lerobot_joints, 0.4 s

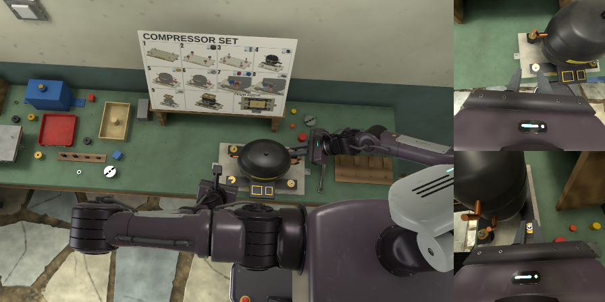R joints 50 25 -99 74 -19 8 -139, 431 72 59, 6 74 -67, 100 -7 0, 12. L joints 21 90 -98 127 24 -29 -113, 291 305 130, 56 -10 -82, -17 -98 0, 32. Torso joints 939. Base. Camera -15 275 1339, 32 2 -95, 5 -100 0
{"right_j1.pos": 50.1, "right_j2.pos": 24.8, "right_j3.pos": -99.5, "right_j4.pos": 74.4, "right_j5.pos": -19.4, "right_j6.pos": 7.7, "right_j7.pos": -138.5, "right_grip.pos": 11, "left_j1.pos": 21.2, "left_j2.pos": 89.8, "left_j3.pos": -98.0, "left_j4.pos": 127.3, "left_j5.pos": 24.4, "left_j6.pos": -28.9, "left_j7.pos": -112.7, "left_grip.pos": 29, "t1.pos": 939.3, "forward.pos": 0.0, "left.pos": 0.0, "turn_left.pos": 0.0}

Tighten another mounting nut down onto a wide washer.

{"right_j1.pos": 44.0, "right_j2.pos": 27.9, "right_j3.pos": -96.3, "right_j4.pos": 81.2, "right_j5.pos": -10.8, "right_j6.pos": -5.1, "right_j7.pos": -133.5, "right_grip.pos": 0, "left_j1.pos": 21.3, "left_j2.pos": 89.7, "left_j3.pos": -98.0, "left_j4.pos": 127.2, "left_j5.pos": 24.3, "left_j6.pos": -28.9, "left_j7.pos": -112.6, "left_grip.pos": 29, "t1.pos": 939.4, "forward.pos": 0.0, "left.pos": 0.0, "turn_left.pos": 0.0}
